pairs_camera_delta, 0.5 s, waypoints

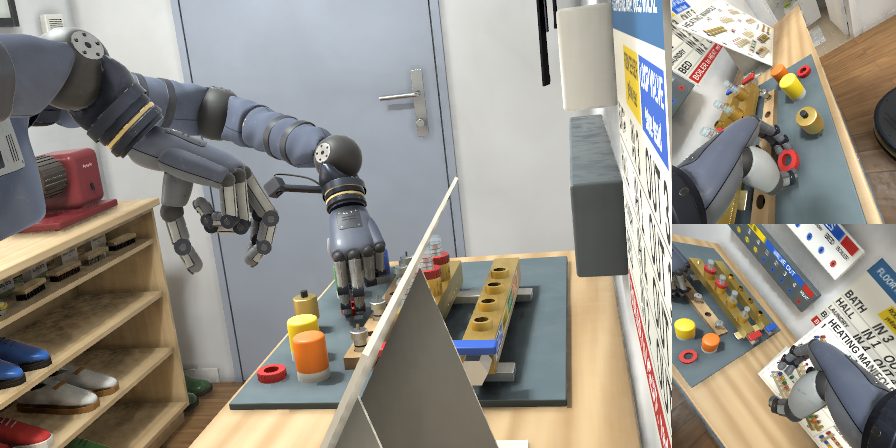R -110 30 816, 14 97 22, 99 -15 5, 40, tips 15 19 124, 24 74 125, 7 74 125, -10 40 66, -22 39 59. L 23 113 1211, 13 97 21, -8 -20 98, 27, tips 15 -24 124, 24 -65 126, 6 -66 125, -10 -40 60, -21 -40 54. Base. Camera 399, -14 -97 -21

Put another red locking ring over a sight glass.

R: position x=+0 y=+0 z=+0 thumb thumb_x=+0 thumb_y=+0 thumb_z=+0 index index_x=+0 index_y=+0 index_z=+0 middle middle_x=+0 middle_y=+0 middle_z=+0 ring ring_x=+0 ring_y=+0 ring_z=+0 little little_x=+0 little_y=+0 little_z=+0 | L: position x=+18 y=-58 z=-60 rotation rx=-2.5 ry=-18.0 rz=-3.9 grip=-15 thumb thumb_x=+1 thumb_y=-10 thumb_z=-2 index index_x=-1 index_y=+5 index_z=-2 middle middle_x=+0 middle_y=+5 middle_z=-2 ring ring_x=+0 ring_y=-1 ring_z=-3 little little_x=+0 little_y=-2 little_z=-3 | base forward=+0 left=+0 turn_left=+0.0
